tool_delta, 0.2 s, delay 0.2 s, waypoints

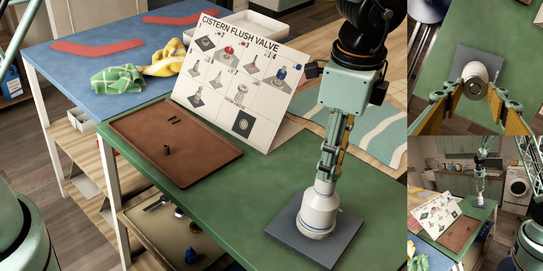R 266 583 660, 0 100 0, 52 0 86, 51. Camera 793, 0 61 79, 100 0 0

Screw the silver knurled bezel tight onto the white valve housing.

R500499506500500537496
